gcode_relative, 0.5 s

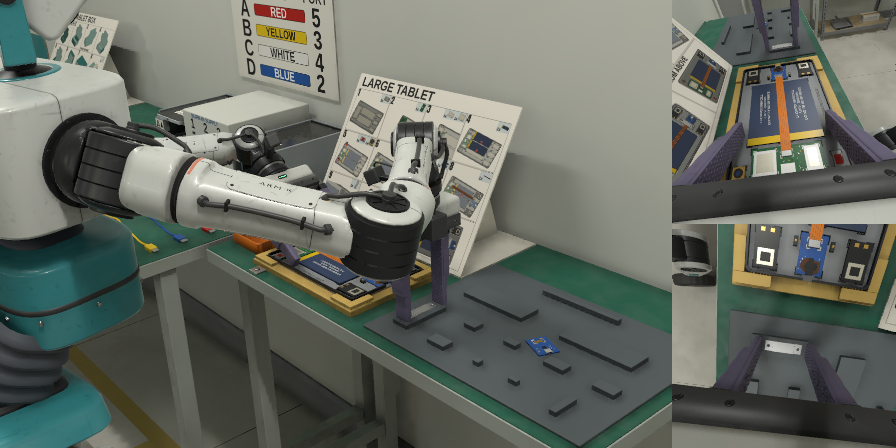R 462 -344 20, 0 0 -100, 99 -15 0, 64. L 517 -78 27, -13 -82 -56, -99 15 0, 120. Base. Camera -445 -1085 654, 65 65 -39, 69 -72 -7

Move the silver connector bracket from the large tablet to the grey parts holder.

T1 G91 G1 X7.3 Y31.0 Z32.4 A0.0 B0.0 C0.0 S23.5
